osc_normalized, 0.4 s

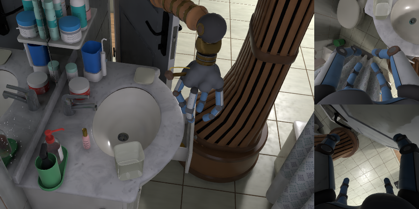R 410 -258 1204, 9 14 -99, 23 -97 -12, 195, tips 0 -110 179, 109 0 179, 0 109 179, -109 0 179. L 252 730 1130, 1 26 -97, 94 -34 -8, 49, tips 0 35 179, 34 0 179, 0 -34 179, -35 0 179. Camera 327 1469 1942, 5 -68 -73, -99 -13 6

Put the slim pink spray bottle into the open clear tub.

[0.000, 0.000, 0.000, 0.000, 0.000, 0.000, -1.00, 0.000, 0.000, 0.000, 0.000, 0.000, 0.000, 0.000, 0.000, 0.000, 0.000, 0.000, 0.000, 0.076, 0.061, -0.038, 0.133, 0.048, -0.083, 0.49, 0.000, 0.000, 0.000, 0.000, 0.000, 0.000, 0.000, 0.000, 0.000, 0.000, 0.000, 0.000]
